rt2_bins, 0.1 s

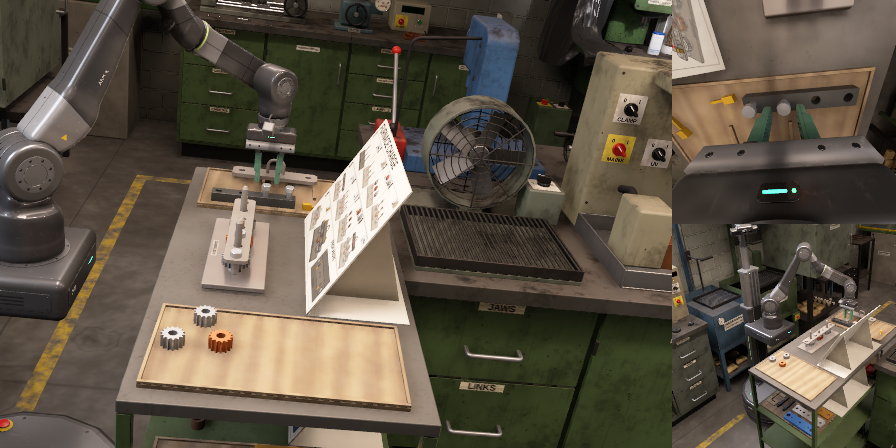R 524 275 76, 0 -1 -100, -100 -1 0, 35. Base. Camera 540 -1416 737, 9 91 -41, 99 -3 13

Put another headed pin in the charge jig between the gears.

0 128 128 126 128 128 128 174 128 128 128
